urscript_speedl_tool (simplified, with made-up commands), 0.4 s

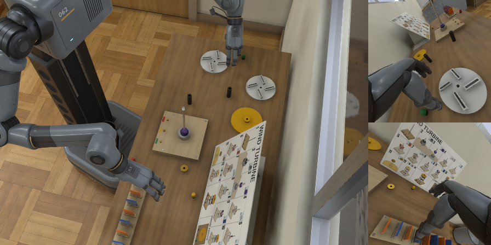R -153 1180 446, 2 100 -1, 92 -3 -39, 96, tips 17 -13 122, 29 106 123, 6 107 125, -18 107 121. L 164 1272 1049, -2 100 -5, -7 5 100, 77, tips 17 1 124, 28 -91 125, 6 -93 124, -13 -40 66. Base. Camera 1337, -2 87 49, 100 2 0

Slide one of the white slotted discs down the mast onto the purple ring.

right: speedl(in_tool([0.000, 0.000, 0.000, 0.00, 0.00, 0.00]), a=5)
right: rq_move(0)
right: set_thumb([0.000, 0.000, 0.000])
right: set_index([0.000, 0.000, 0.000])
right: set_middle([0.000, 0.000, 0.000])
right: set_ring([0.000, 0.000, 0.000])
left: speedl(in_tool([0.019, 0.000, 0.040, 0.00, 0.00, 0.00]), a=5)
left: rq_move(149)
left: set_thumb([-0.001, -0.039, 0.001])
left: set_index([-0.003, 0.041, 0.001])
left: set_middle([0.000, 0.040, 0.000])
left: set_ring([0.000, 0.000, 0.000])
set_base([0.000, 0.000, 0.000])
